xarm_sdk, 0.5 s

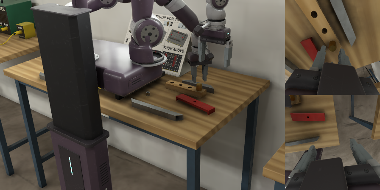R 245 -350 1117, -1 1 -100, 0 -100 -1, 94. L 412 -186 945, 0 0 -100, 76 -65 0, 37. Base. Camera -872 -970 1603, 68 59 -44, 64 -77 -5
right.set_servo_cartesian([244.9, -350.0, 1117.5, -179.7, 0.7, 0.1])
right.set_gripper_position(850)
left.set_servo_cartesian([412.1, -185.8, 945.0, 179.9, -0.3, 49.5])
left.set_gripper_position(333)
base.move(0.0, 0.0, 0.0)

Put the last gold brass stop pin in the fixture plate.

right.set_servo_cartesian([245.0, -350.0, 1117.5, -179.7, 0.6, 0.1])
left.set_servo_cartesian([412.6, -184.0, 912.4, 179.5, -0.5, 49.6])
